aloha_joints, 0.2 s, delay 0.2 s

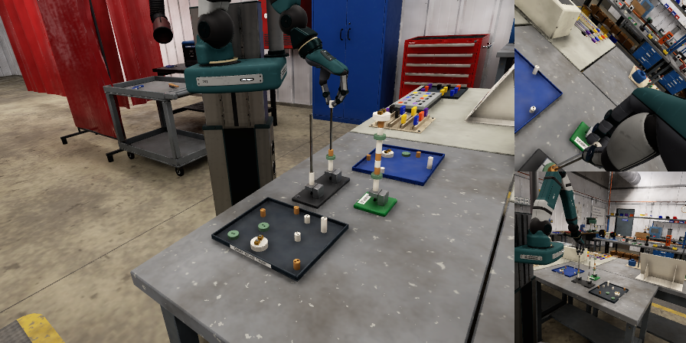R joints -64 13 145 -14 2, 217 355 257, -3 -1 -100, 47 88 -2, 5, tips 16 35 124, 21 54 126, 4 56 125. Torso joints 778. Base. Camera 1149 316 473, -89 -18 -42, -16 98 -8
[-1.113, 0.231, 2.536, -0.250, 0.035, 0.05, 0.016, 0.035, 0.124, 0.021, 0.054, 0.126, 0.004, 0.056, 0.125, 0.778, 0.000, 0.000, 0.000]

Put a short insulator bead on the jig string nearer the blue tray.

[-1.112, 0.268, 2.537, -0.288, 0.035, 0.00, 0.017, 0.042, 0.122, 0.021, 0.049, 0.124, 0.005, 0.053, 0.124, 0.778, 0.000, 0.000, 0.000]
